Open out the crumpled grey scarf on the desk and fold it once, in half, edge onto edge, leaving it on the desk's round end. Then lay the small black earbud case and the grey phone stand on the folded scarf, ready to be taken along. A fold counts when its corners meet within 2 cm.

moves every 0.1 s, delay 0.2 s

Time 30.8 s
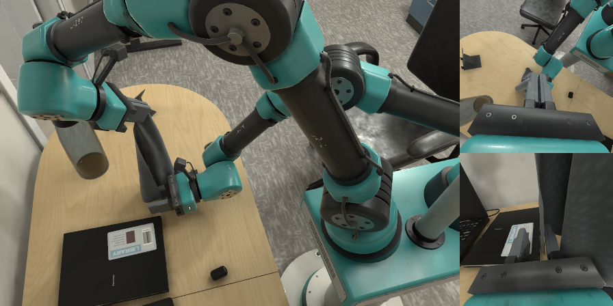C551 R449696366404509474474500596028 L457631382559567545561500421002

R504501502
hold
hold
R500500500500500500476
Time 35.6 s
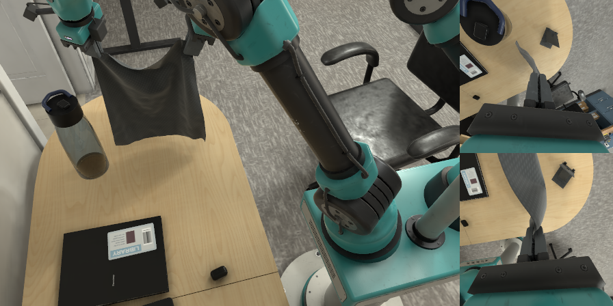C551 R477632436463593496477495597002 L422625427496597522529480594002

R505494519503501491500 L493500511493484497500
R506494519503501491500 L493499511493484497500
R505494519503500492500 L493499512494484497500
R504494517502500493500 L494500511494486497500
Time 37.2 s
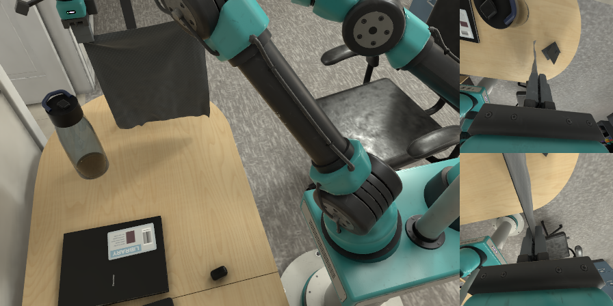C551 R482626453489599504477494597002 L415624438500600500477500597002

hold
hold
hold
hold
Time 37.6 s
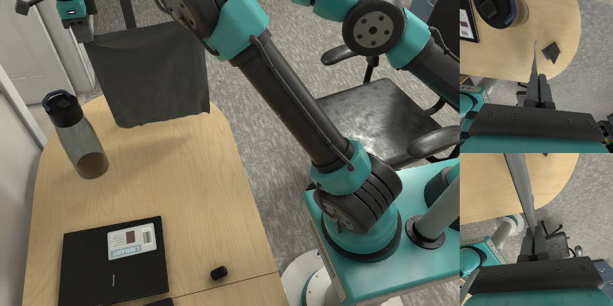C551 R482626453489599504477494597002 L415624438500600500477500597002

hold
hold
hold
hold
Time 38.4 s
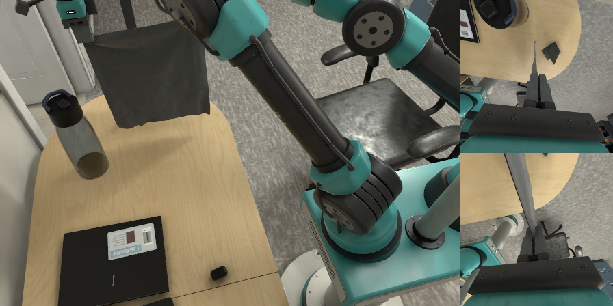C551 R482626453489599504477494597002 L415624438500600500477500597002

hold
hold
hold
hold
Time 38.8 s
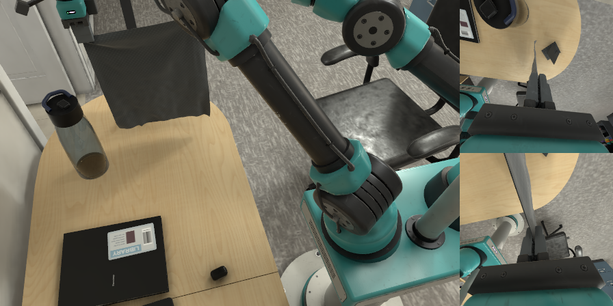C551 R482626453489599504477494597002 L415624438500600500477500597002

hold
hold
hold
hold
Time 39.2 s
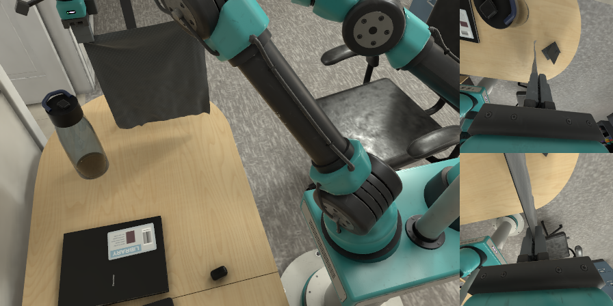C551 R482626453489599504477494597002 L415624438500600500477500597002

hold
hold
hold
R500507499 L500507498
R501515496 L501515495
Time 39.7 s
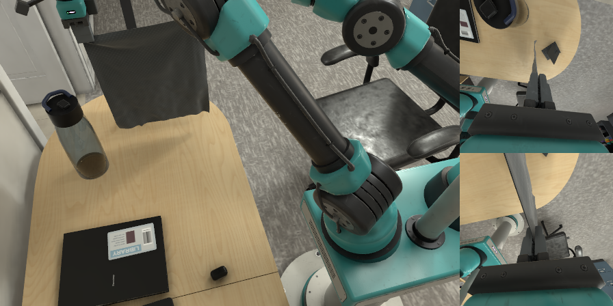C551 R482626453489599504477494597002 L415624438500600500477500597002

R503523487499500499500 L503522486
R506527476498500499500 L506527476
R508528465496500499500 L508528466
R510525460495500499500 L510525461
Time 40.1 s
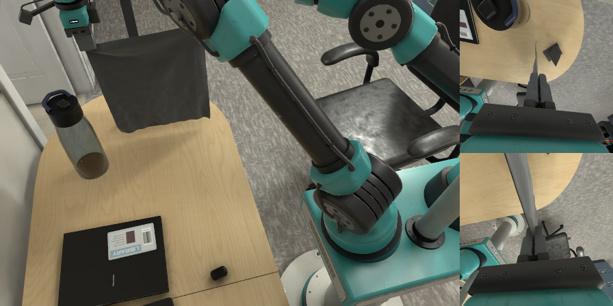C551 R483632451489599503477495597002 L416630435500600500477500597002

R511524456495500499500 L510524457
R511525456495500498500 L511525457
R510528459494500498500 L510528459
R509531462494500498500 L509532462
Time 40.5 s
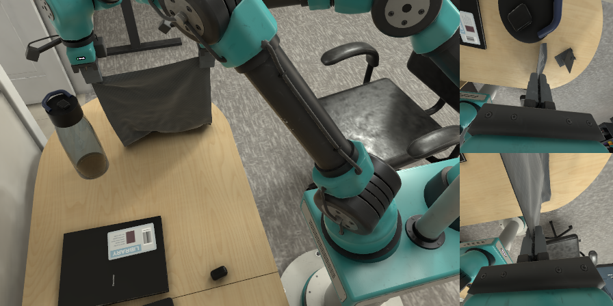C551 R487644434491600497477501597002 L420642418500600500477500597002

R509533465494500498500 L509534465
R508535466494500498500 L509537466
R508536468494500498500 L508538467
R508537467494500498500 L508538467
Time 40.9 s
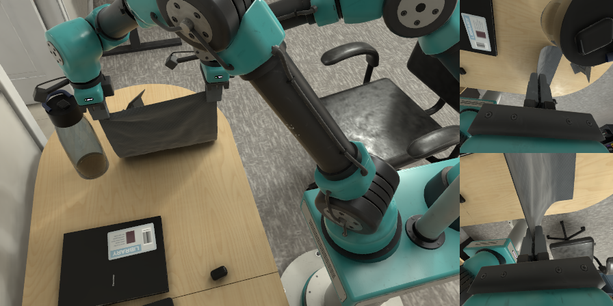C551 R491658416494599488477510597002 L424656401500600500477500597002

R508536467495500499500 L508538468
R508536467495500499500 L508539467
R508536468494499498500 L508538467
R508537467494499498500 L508538467
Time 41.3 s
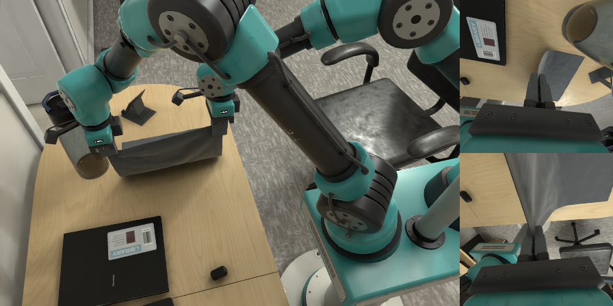C551 R494674402496598480478518596002 L427673386500600500477500597002

R508537467494500498500 L508538467
R508536467494500498500 L508537467
R507534469495500498500 L508536468
R507531471496500499500 L507533470
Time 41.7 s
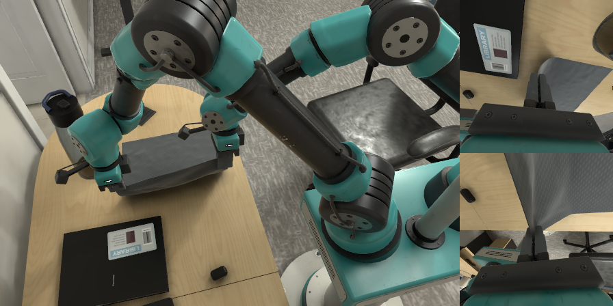C551 R498690387499596472478527594002 L431690372500600500477500597002

R507525474497500499500 L506526473
R505517479497500500500 L505518478
R503510485 L504510485
R502505491 L502505492
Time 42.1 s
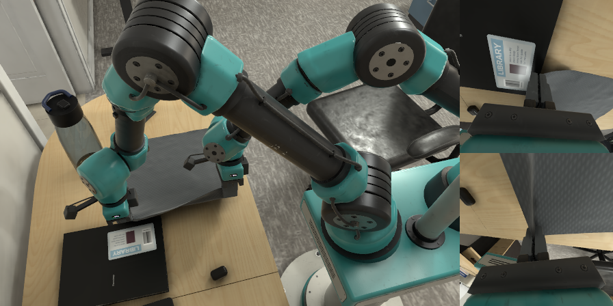C551 R501704375501594467478533592002 L434704358500600500477500597002

L501501496
hold
R500500500
hold
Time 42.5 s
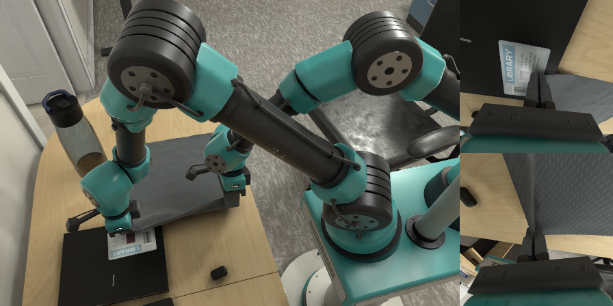C551 R502707370501594465478534591002 L435707354500600500477500597002

R500499501 L499499501
R499495506 L498495506
R498488513 L497490513500500501500
R496479523500501499500 L496482523499500502500
R494472532 L494476533499501503500
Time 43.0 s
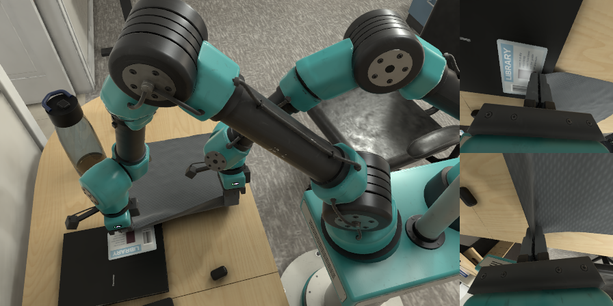C551 R501705372501594465478534591002 L434706356500600500477500597002

R493472537 L491474539499501504500
R493474538 L491476543499500504500
R493479539 L490480547499500504500
R492485539500501500500 L489485548500501505500
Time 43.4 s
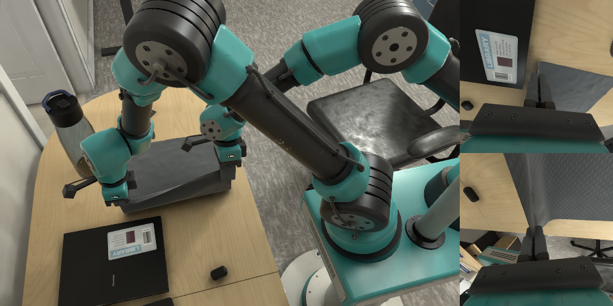C551 R499694386501594465479534592002 L432695371495600498478500598002

R492494540 L489494548500501505500
R492504542500501499500 L489504548499501505500
R492517543 L490517546
R492526543 L491525544500500502500
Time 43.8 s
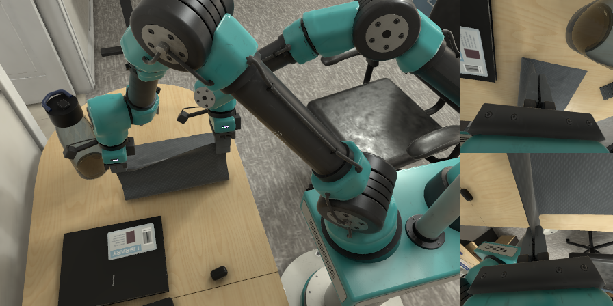C551 R495688404501594465480534592002 L427691392488599497479500598002

R492529541 L492529541
R493528536 L493528537
R495523528 L494523528
R497515518 L496514518
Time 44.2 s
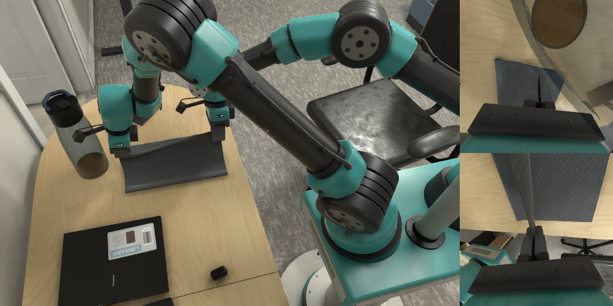C551 R492699422502594465481534592002 L424701411485599496479500598002

R498507508 L498507508
hold
R500500500
hold
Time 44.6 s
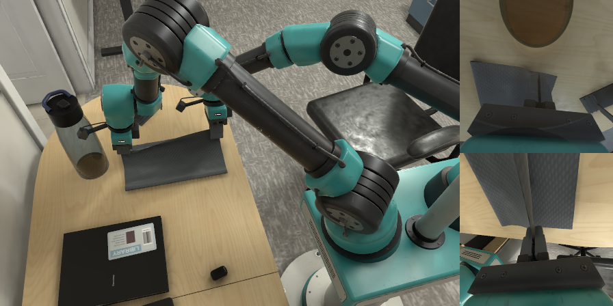C551 R491705429502594465481534592002 L422707418485599497479500598002

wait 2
R500503503 L500503504
R500507508 L500506510
R500511513 L500510516
R500513516 L500512518
R501512515 L500512516
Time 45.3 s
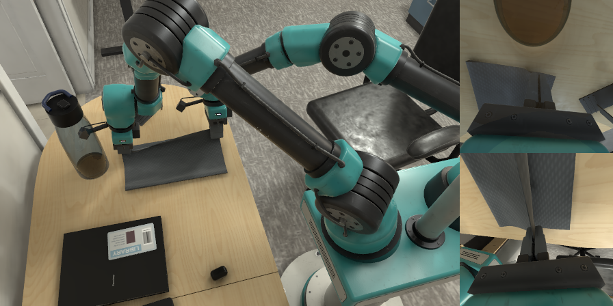C551 R491706431502594465481534592002 L422708420485599497479500598002

R501508510 L500508512500500501500
R500504504 L500504506
L500501502
hold
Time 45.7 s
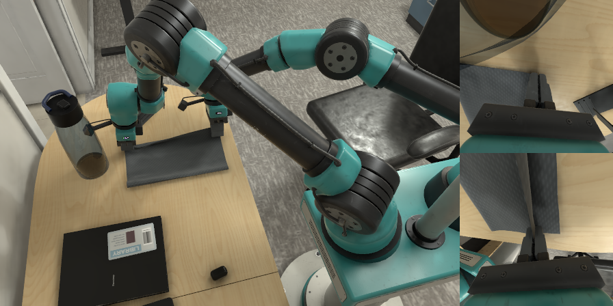C551 R491711436502594465481534592002 L423713426485599497479500598002

hold
R500500501500500500524 L500500501500500500525
R499500503 L499500502
R499499504 L499499504
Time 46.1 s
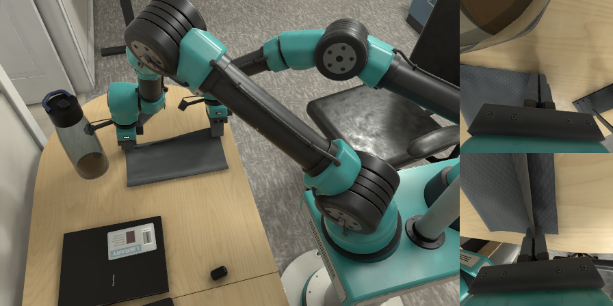C551 R491711437502594466481534592003 L423713427484599497479500598002

R499499505 L499499505
R499497505 L499497505
R499493505 L499493505
R499482505 L499482505
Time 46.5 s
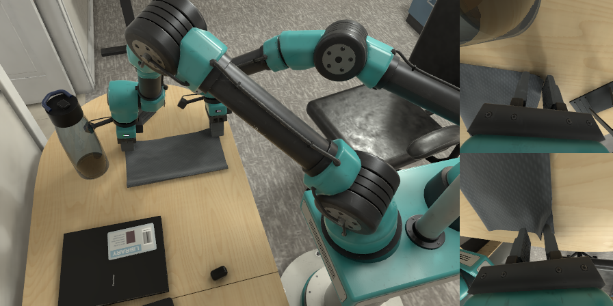C551 R491711439502594466481534592026 L422713429485599497479500598027

R499472504 L499471503
R499460502 L499460502
R500456500 L500456501
R500470500 L501471500
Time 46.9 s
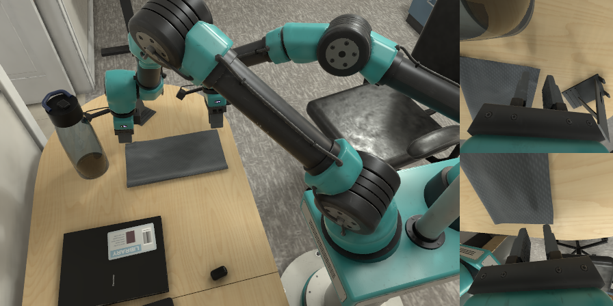C551 R490701440501594466481534592026 L422703430484599497479500598027

L500491500
R500501500 L500500500
hold
R501500500500500500508 L501500499500500499513
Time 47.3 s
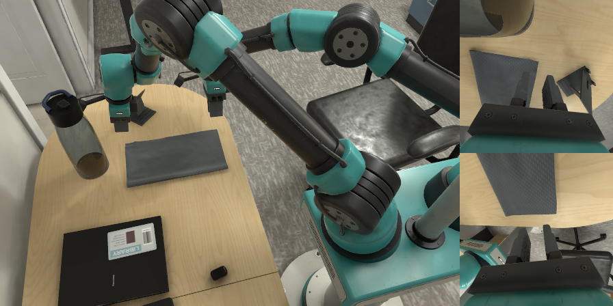C551 R490691441502594466481534592026 L422693431484599497479500598027

R505498502500500501500 L503499496
R511495505501500501514 L508497490500499499524
R521491508502500502500 L515494481501499497500
R529487512503500502508 L522492473501498496510
R536484516504500503500 L527490466501497495500
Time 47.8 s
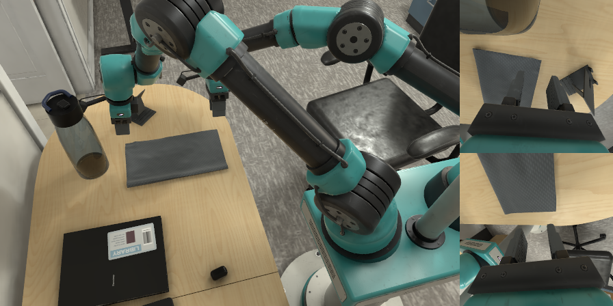C551 R493690442501594466480533592043 L423692428486599497479500598046

R540483516504499503508 L530491461501497494500
R542483516504499502500 L531492458502497494500
R541485517504500502507 L530494457502497494500
R539486516504500501500 L529496457501497494500
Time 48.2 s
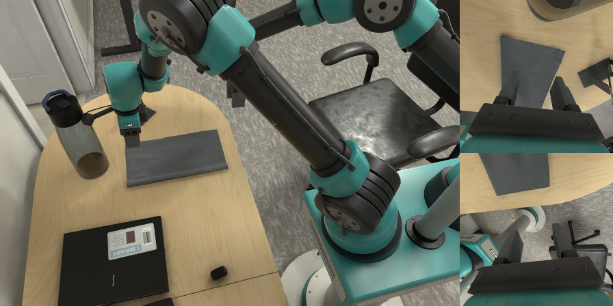C551 R508684448496596471479528594059 L435688414493600498475500597056

R539487516504500501508 L529497456501497494500
R539488515505500501500 L528498455502497494500
R539488516505500500508 L528498455502497494500
R537489515504500500500 L528500456501497494500
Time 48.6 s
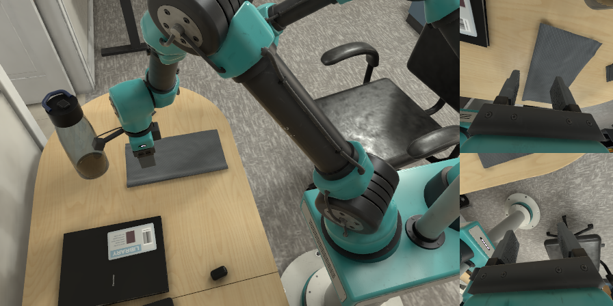C551 R525678455494597477478521595074 L447686395501600501471499596056

R538490516504500500507 L530501456501497493500
R537491515504499500500 L530502457502497493500
R537491515504500500505 L529502457502497494500
R537491515504500500500 L529503457502497494500
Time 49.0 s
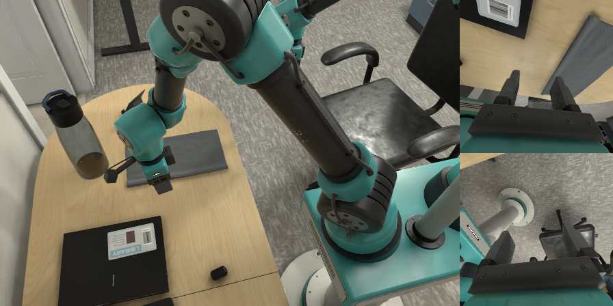C551 R542673462493598484478514596089 L460686375510599504466500594056

R537491515504500500500 L530504457502497494500
R536492515505500500500 L530505456502497494500
R534492514504500500500 L529506457501497494500
R531491513503500500500 L529508458501497494500
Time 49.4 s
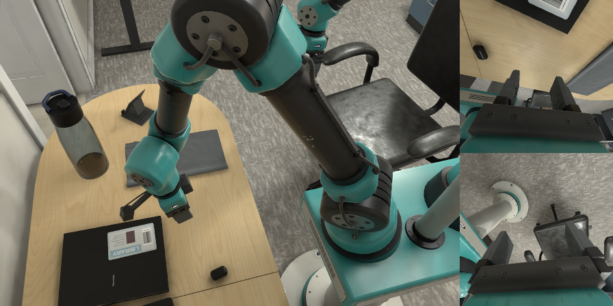C551 R559669468492599490477509597094 L473687356518598509462499592056

R529491512503500500500 L529510459502498494500
R525493510503500500500 L525510463502498495500
R520494508503500500500 L521509469501498496500
R515495506502500500500 L516506477501498497500
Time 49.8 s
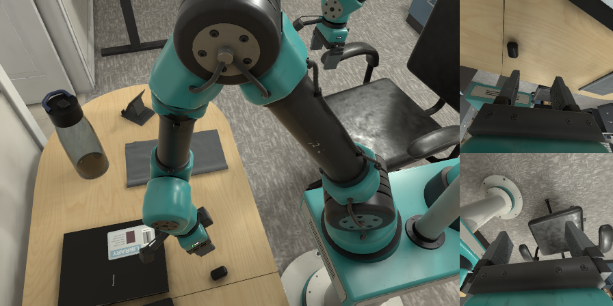C551 R573665474492600495477503597094 L486691337526596513458499591056

R510497504 L510504485501499498500
R504499502 L504503493
hold
hold
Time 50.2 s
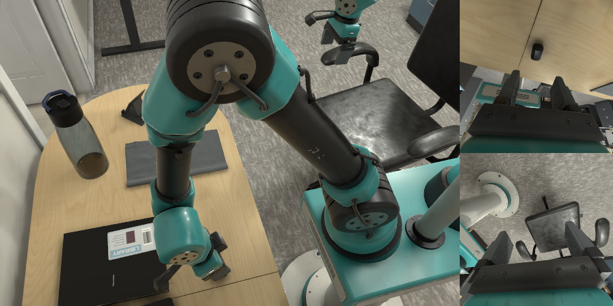C551 R580663477491600498477500597094 L493693327530594516455499589056

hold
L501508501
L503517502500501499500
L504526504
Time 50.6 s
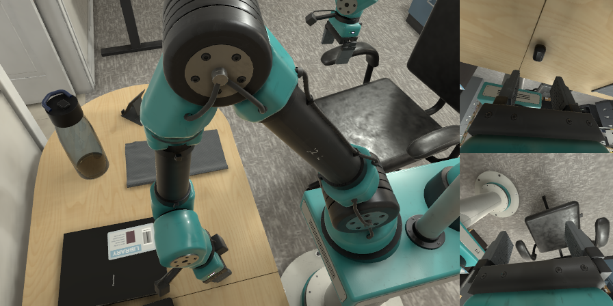C551 R580663477492600498477500597094 L493694326530594516455499590056

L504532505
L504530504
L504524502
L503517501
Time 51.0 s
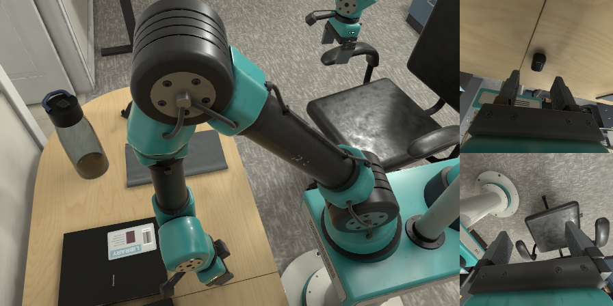C551 R580663477492600498477500597094 L495705328531594515456500590056

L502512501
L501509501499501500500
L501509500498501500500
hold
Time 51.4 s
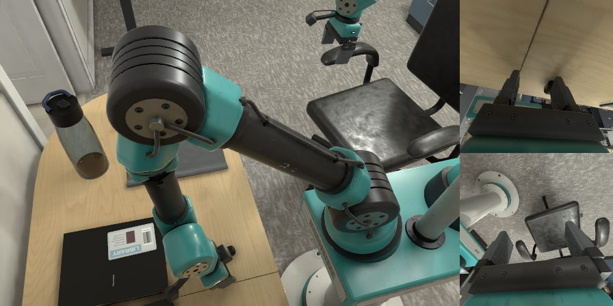C551 R580663477492600498477500597094 L496711328531594516456499590056

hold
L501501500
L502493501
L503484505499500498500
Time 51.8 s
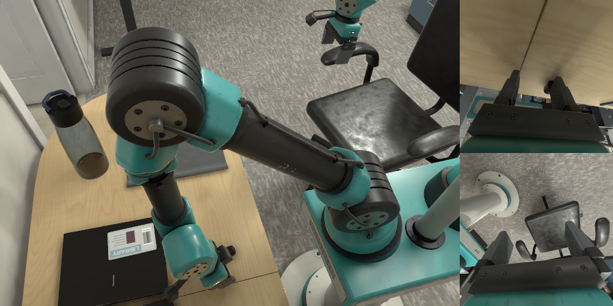C551 R580663477492600498477500597094 L496711328531593517457498590056

L502480510501501495500
L504486518504502490500
L506494525506502487500
L505499523505502488500
